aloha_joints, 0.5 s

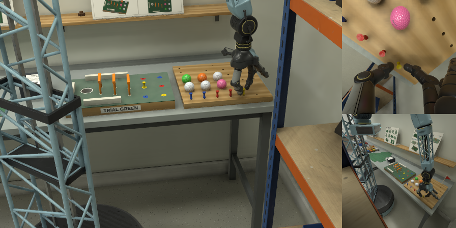R joints 38 82 1 80 3 14 -30, 632 -415 38, 8 -2 -100, 98 -19 9, 24, tips 0 -25 176, 30 125 157, 0 22 178, -30 122 159. Torso joints 894. Base. Camera -860 -1033 832, 73 48 -50, 53 -85 -3
[0.659, 1.427, 0.023, 1.398, 0.055, 0.239, -0.517, 0.16, 0.000, -0.025, 0.176, 0.030, 0.125, 0.157, 0.000, 0.022, 0.178, -0.030, 0.122, 0.159, 0.894, 0.000, 0.000, 0.000]

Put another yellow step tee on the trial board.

[0.659, 1.447, 0.024, 1.381, 0.054, 0.234, -0.517, 0.05, 0.000, -0.016, 0.176, 0.030, 0.124, 0.157, 0.000, 0.015, 0.178, -0.030, 0.124, 0.157, 0.894, 0.000, 0.000, 0.000]
